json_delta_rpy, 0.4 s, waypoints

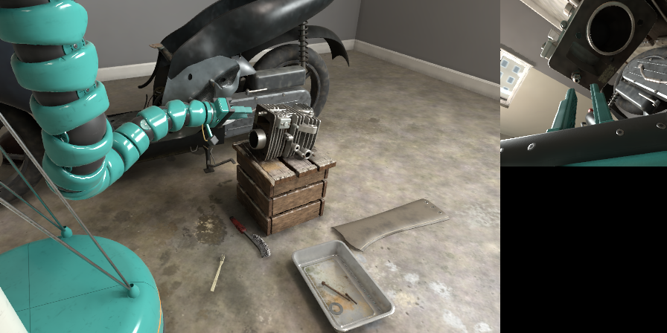R 674 -262 440, 77 -61 -21, 30 63 -72, 22. Camera -267 -632 884, 79 30 -54, 35 -94 0

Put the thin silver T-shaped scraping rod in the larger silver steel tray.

{"arm": {"position": {"x": -5.4, "y": 45.9, "z": -7.8}, "rotation": {"roll": -16.1, "pitch": 19.9, "yaw": 8.1}, "grip": 0.24}}
